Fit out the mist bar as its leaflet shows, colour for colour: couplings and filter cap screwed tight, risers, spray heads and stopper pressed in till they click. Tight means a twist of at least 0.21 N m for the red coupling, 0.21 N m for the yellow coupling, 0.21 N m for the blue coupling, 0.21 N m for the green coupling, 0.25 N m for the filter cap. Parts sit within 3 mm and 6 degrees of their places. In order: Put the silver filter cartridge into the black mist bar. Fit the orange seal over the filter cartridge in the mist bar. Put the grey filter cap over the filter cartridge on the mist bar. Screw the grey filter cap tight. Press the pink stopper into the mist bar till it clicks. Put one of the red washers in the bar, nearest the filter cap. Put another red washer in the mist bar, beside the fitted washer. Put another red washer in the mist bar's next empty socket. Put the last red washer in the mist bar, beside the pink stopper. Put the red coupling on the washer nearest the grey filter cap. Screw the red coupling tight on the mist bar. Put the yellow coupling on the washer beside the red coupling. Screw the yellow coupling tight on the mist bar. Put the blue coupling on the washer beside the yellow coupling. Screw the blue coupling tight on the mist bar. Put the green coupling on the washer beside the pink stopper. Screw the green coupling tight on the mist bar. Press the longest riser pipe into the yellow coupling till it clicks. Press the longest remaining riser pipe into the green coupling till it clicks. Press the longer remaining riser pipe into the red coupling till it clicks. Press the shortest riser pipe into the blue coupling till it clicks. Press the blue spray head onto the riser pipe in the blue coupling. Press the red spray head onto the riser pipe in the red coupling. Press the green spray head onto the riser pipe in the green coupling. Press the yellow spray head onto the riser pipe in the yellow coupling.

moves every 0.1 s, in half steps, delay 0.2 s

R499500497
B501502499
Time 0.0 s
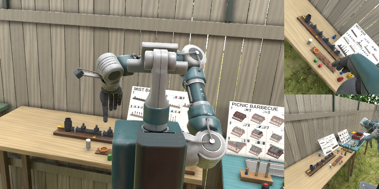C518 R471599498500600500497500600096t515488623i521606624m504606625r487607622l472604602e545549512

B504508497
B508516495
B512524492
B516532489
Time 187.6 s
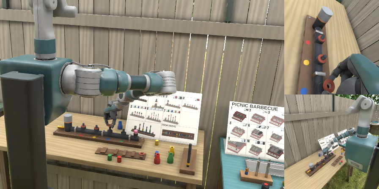C518 R463664619500600499424500565012t517529624i516567625m506545562r490543556l478542551e526580545

hold
hold
hold
R497500496501500498500
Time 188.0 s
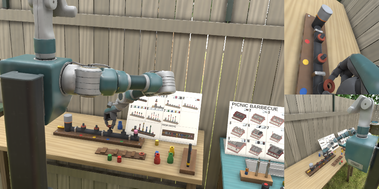C518 R463666619500600500425500566012t516529624i516567625m506545562r490543556l478542551e525581546

R498502495504500496500
R498504495
R497504496503500499500
R496506498
R496504498
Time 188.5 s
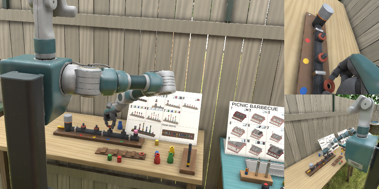C518 R463666619502600502425500566012t516529624i516567625m506545562r490543556l478542551e525580546

R496504498
R497506496
R497508496
R496508498
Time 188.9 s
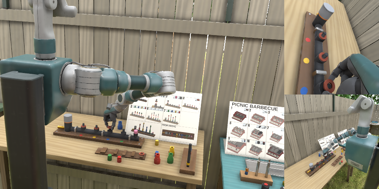C518 R463667619502600503425499566012t516529624i516567625m506545562r490543556l478542551e525581546

R496508498
R496508498
R498506499
R498506499
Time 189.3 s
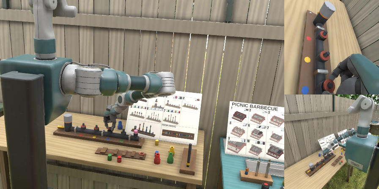C518 R463669619502600502425500566012t516529624i516567625m506545562r490543556l478542551e525582546

hold
R497502496
hold
hold
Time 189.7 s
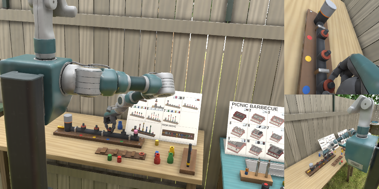C518 R463670619502600503425499566012t516529624i516567625m506545562r490543556l478542551e525583546

hold
Rt500504499i500496499
Rt501500500i500499500
Rt500499500i500501500
Rt500498500i500502500
Ri500502500
Rt500499500
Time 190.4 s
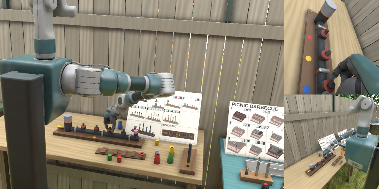C518 R463671619502600503425499566014t516528624i515568625m506545562r490543556l478542551e525583546

Rt500497500m500499502r500499501l500499501
Rm500499505r500499502
Rm500499506r500498506l500499504
Rm500500506r500499504l501499504
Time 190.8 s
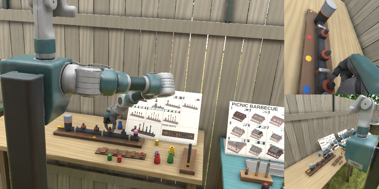C518 R463671619502600503425500566016t516526624i515569625m506545563r490542556l478541551e525583546

Rm500500506r500498504l501499506
R496494498m500500505r500498503
R496486498m500499504r500498503l500499504
R496474498t499500500m500500502r500500502l500500502
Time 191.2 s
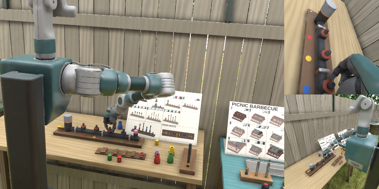C518 R463671619502600503425500566017t516524624i515570625m506544571r490540562l479540556e525583546

R497460496r500500502
R505454489500498500500r500501501
R518458478500496500500r500501501
R537470463498492499500r500501501
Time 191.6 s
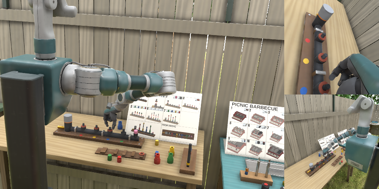C518 R463665619502600503425499566017t515524624i515570625m506544574r490539565l479539559e526581545

R553486444497488501500e529492438
R564498436497484501500e530498428
R565502432499484502500e527502424
R567504433497484501500
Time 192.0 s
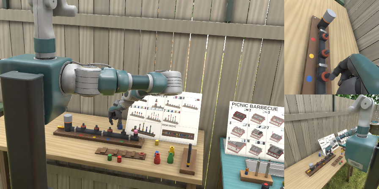C518 R472659610501600502420500561017t515524624i515570625m506544574r490540566l479539559e531578536

R567502433498484499500
R566502435498484499500
R565502434497484501500
R565504434497486501500
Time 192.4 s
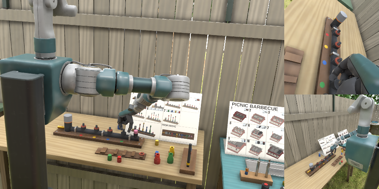C518 R487660596501600502414500551017t515524624i515570625m506544574r490540566l479539559e536578519

R562508435497486501500
R556518443498486499500
R543532455
R528544467500496500500
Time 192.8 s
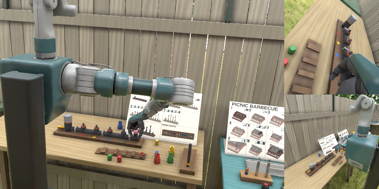C518 R500662583500600500409500542017t515524624i515570625m506544574r490540566l479539559e538577506

R519550476
R513548484
R506540487
R504530491e499504511
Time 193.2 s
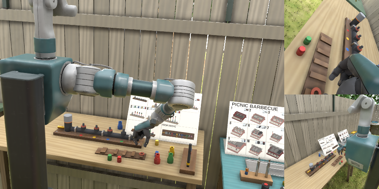C518 R506671577500600500408499539017t515524624i515570625m506544574r490540566l479539559e538578502

R502520492
R500510496
R497504496
hold
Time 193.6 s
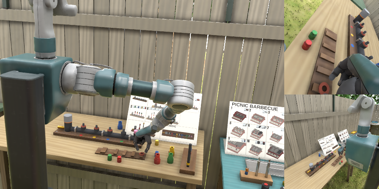C518 R508677575500600500408500539017t515524624i515570625m506544574r490540566l479539559e538580504

hold
R499502497
R499506497498500499500
R498510499
R498512499
R498512499
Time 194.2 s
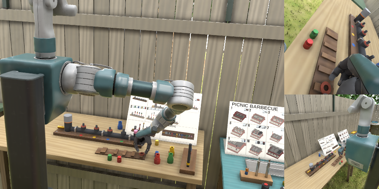C518 R508678575500600500408500539017t515524624i515570625m506544574r490540566l479539559e538580505

R496512498
R496510498
R498506499
R498504499
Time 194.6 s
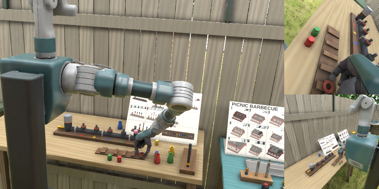C518 R508681575500600499408500539017t515524624i515570625m506544574r490540566l479539559e537581506

hold
hold
hold
Rt500505500i499496500
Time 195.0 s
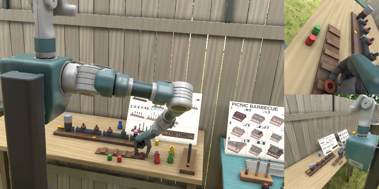C518 R508682575500600499408500539017t515524624i515570625m506544574r490540566l479539559e537582507

hold
Ri500496500
Rt500501500
Rt501503499i501495499
Rt501508498i501491498m500500497r500500497l500500498
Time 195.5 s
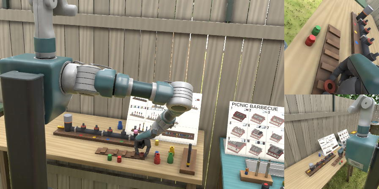C518 R508682575500600499408500539013t515528624i515567626m506544574r490540566l479539559e537582507

Rl501500497
Rt501509498m500500497r500500497
Ri501492498m500500497r500500497l501501498
Rm500500497r500500497l500500498
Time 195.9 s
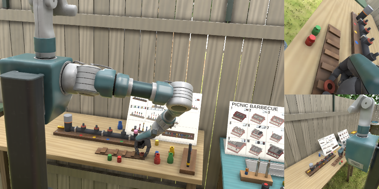C518 R508682575500600499408500539011t515528624i515566625m507544571r490540563l479539557e537582507

R496496498m500500497l500500498
R496492498m500500497r500500497l500500498
R498488499
R498484499m500500497r500501497l500501498
R496482498
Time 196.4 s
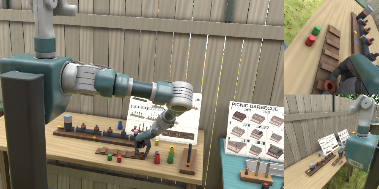C518 R508682575500600499408500539011t515528624i515566625m507544567r490540560l479540554e537582506

R496476498
R498466499m500501498r499501499l500501498
R498452499
R498440499
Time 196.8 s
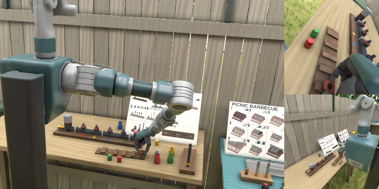C518 R508678575500600499408500539011t515528624i515566625m507544565r490541557l479541552e538580505

R494436504r500502499
R488442510500502500500
R480454526500506500500
R470472541500510500500
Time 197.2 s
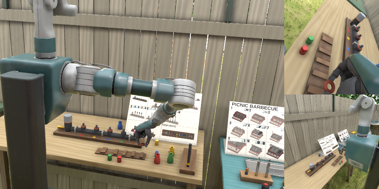C518 R508667575500600500408500539012t515528624i515566625m507545563r490542556l478542551e538577500

R462486553500514500500
R460492558500514500500e499502547
R457494559500514500500
R456494561500516500500
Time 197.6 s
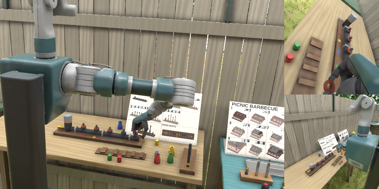C518 R503660583500600499411500545012t515529624i515566625m507545563r490543556l478542551e538577503

R457494559500516500500
R457492559503516499500
R458494557503514499500
R461494554501514498500
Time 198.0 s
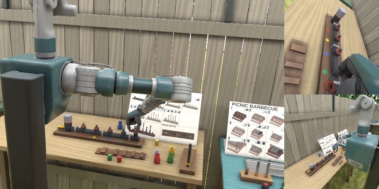C518 R495659596500600499416500555012t515529624i515566625m507545563r490543556l478542551e537577515

R464496549500514500500e488496550
R468502542500512500500
R475510532500508500500
R482518522
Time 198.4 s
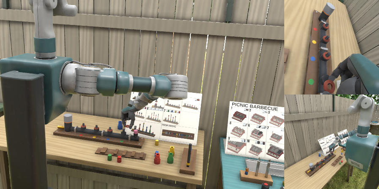C518 R487659608500600499422501563012t515529624i515566625m507545563r490543556l478542551e535578525

R487522513
R488522510503500499500
R490518506
R494512504
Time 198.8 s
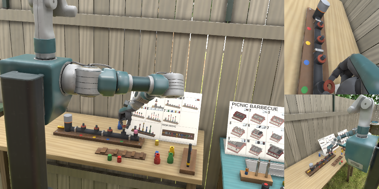C518 R483662613500600499425501566012t515529624i515566625m507545563r490543556l478542551e532579532

R495506502
hold
hold
hold
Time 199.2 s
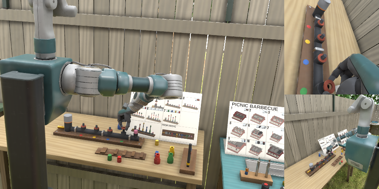C518 R482665615500600500425500566012t515529624i515566625m507545563r490543556l478542551e531581534

R497502496502500501500
R497506496504500502500
R497506496
R496504498
hold
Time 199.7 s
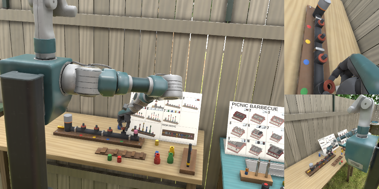C518 R482666614499600501424499566012t515529624i515566625m507545563r490543556l478542551e532581533

R496504498
R498504499
R498506499
R496506498
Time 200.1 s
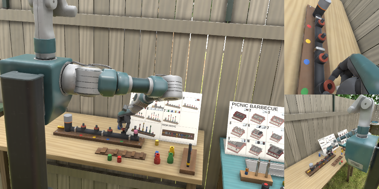C518 R482667614499600501425499566012t515529624i515566625m507545563r490543556l478542551e531582533

R497508496
R497508496
R496508498
R496506498
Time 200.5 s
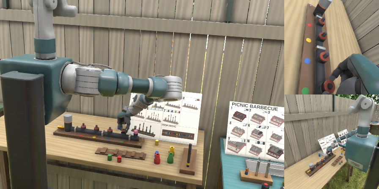C518 R482669614499600501424499566012t515529624i515566625m507545563r490543556l478542551e531583534

R498504499
R499504497
hold
hold
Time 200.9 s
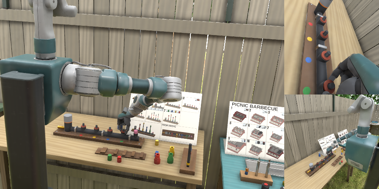C518 R482670614499600501425499566012t515529624i515566625m507545563r490543556l478542551e531584534

R496500498
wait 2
Rt500506499i501494499
Rt500502500i500498500
Rt500499500i500501500
Rt500499500i500501500
Rt500498500i500502500
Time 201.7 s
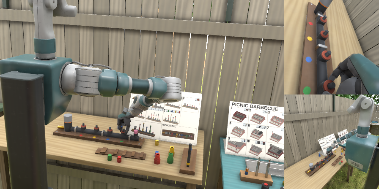C518 R482671614499600501425498566012t515528624i515566626m507545563r490543556l478542551e531584534

Rt500498500i500502500
Rt500498500i500502500
Rt500498500m500500501
Rt500498500m500499505r500500503l500499501
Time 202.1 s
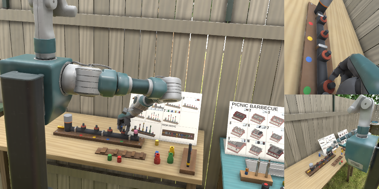C518 R482671614499600501425499566015t515526624i515569625m507545563r490543556l478542551e531584534

Rm500500506r500497506l500498505
Rm500500506r500498504l500499504
Rm500501504r500498506l501499506
Rr500499505
Rm499500502l501499504
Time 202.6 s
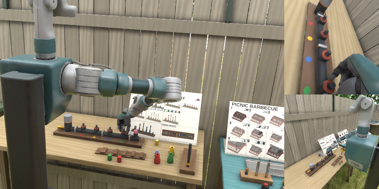C518 R482671614499600501425499566018t515524624i515570625m507544569r490541561l478540554e531584534

Rm499500502l500500502
Rr500500501
R496490498m500500502l500500501
R496480498
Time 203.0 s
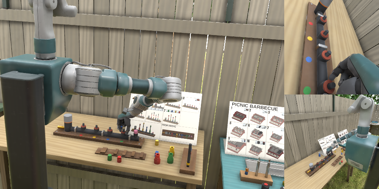C518 R482671614499600501425499566018t515524624i515570626m506545572r490540565l479539559e531584534

R498466499
R500456496m500499501e507476490
R505450487
R515454474
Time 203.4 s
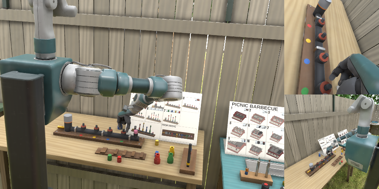C518 R482666614499600501425499566018t515524624i515570626m506544573r490540566l479539560e531582533

R533468456500498500500
R548482441
R556494429498498499500
R556496429498498499500
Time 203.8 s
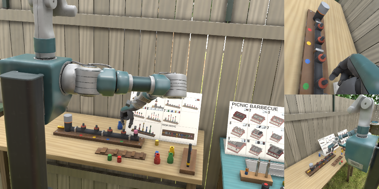C518 R487658608499600502424498565017t515524624i515570626m506543574r490540566l479539560e534578526

R556496429498496499500
R555496431
R555496431
R556498429498498499500
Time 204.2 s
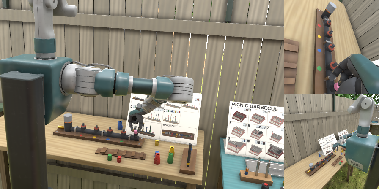C518 R500657593500600501423499564017t515524624i515570626m506543574r490540566l479539560e538576510

R555498427498496499500
R554496429
R555502431498498499500
R552508437498498499500
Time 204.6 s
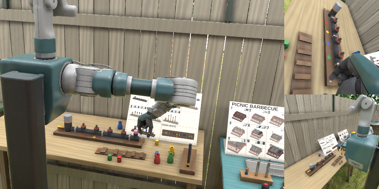C518 R512657579500600501422500562017t515524624i515570626m506543574r490540566l479539560e538574495

R544522444
R536534455
R528540467
R519536476
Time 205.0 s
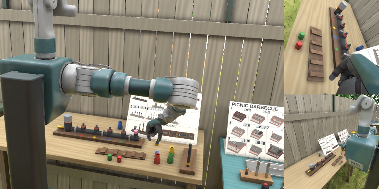C518 R522660567500600500421500561017t515524624i515570626m506543574r490540566l479539560e537572485

R513528484
R506518487
R501508494
hold
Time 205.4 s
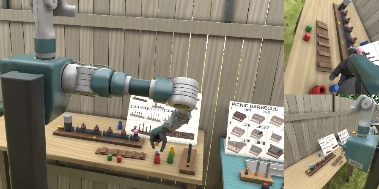C518 R527667562500600500421500562017t515524624i515570626m506543574r490540566l479539560e537572484

R498498499
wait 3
Rt500499500i500502500m500500501
Rt500491502i501511502m499501512
Rt500478502i503523502m499513534
Rt500469500i506529500m498544548
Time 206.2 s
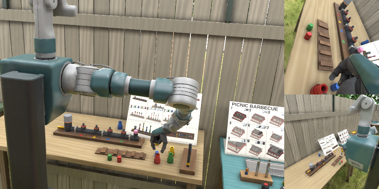C518 R527668562500600500421500561017t515524624i515570626m506543574r490540566l479539560e537572485

Rt501472497i505523497m500558539
Ri506514497m501545518
Rt500493498m502526502
Rm501511499
